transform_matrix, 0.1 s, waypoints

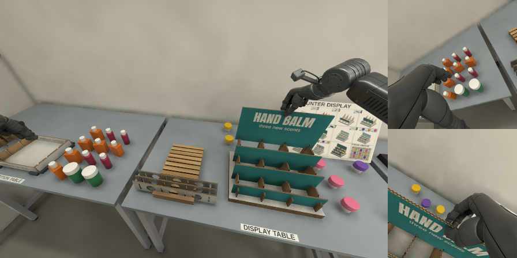R 562 -403 1169, 7 14 -99, 97 -22 3, 0, tips 15 38 124, 24 54 125, 6 53 125, -10 43 56, -22 42 51. L 358 429 1215, 0 0 -100, -100 0 0, 96, tips 15 12 123, 21 -106 124, 4 -106 125, -13 -107 122, -28 -104 102. Base. Head -3 39. Camera 77 -5 1491, 78 -5 -62, -6 -100 0
right matrix: 0.216 0.974 0.065 0.562 0.965 -0.223 0.140 -0.403 0.151 0.033 -0.988 1.169; gripper: 0.000; thumb: 0.015 0.038 0.124; index: 0.024 0.054 0.125; middle: 0.006 0.053 0.125; ring: -0.010 0.043 0.056; little: -0.022 0.042 0.051
left matrix: -0.001 -1.000 0.005 0.358 -1.000 0.001 -0.002 0.429 0.002 -0.005 -1.000 1.215; gripper: 0.096; thumb: 0.015 0.012 0.123; index: 0.021 -0.106 0.124; middle: 0.004 -0.106 0.125; ring: -0.013 -0.107 0.122; little: -0.028 -0.104 0.102
base: 0.000 0.000 0.000
head: -0.061 0.672

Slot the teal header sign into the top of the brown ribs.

right matrix: 0.218 0.974 0.056 0.562 0.964 -0.224 0.140 -0.404 0.149 0.024 -0.989 1.158; thumb: 0.017 0.053 0.119; index: 0.022 0.047 0.122; middle: 0.005 0.046 0.121; little: -0.021 0.040 0.053
left matrix: -0.001 -1.000 0.004 0.358 -1.000 0.001 -0.003 0.429 0.003 -0.004 -1.000 1.215
base: 0.000 0.001 0.000
